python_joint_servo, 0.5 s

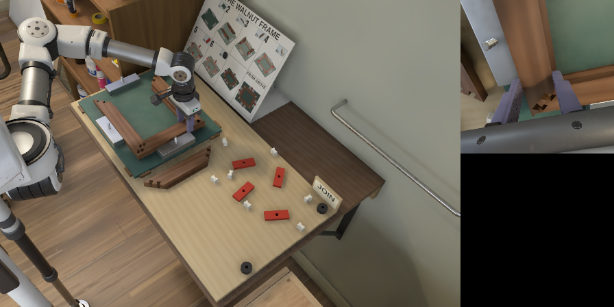R joints -69 105 99 111 78 76 -42, 690 118 66, 0 0 -100, -4 100 0, 42. Torso joints 687. Base. Camera 260 -658 1028, 39 49 -78, 82 -58 5
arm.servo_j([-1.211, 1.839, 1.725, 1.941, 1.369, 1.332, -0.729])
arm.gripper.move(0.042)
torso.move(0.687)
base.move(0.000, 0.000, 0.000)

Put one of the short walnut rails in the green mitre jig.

arm.servo_j([-1.209, 1.834, 1.732, 1.943, 1.376, 1.325, -0.733])
arm.gripper.move(0.056)
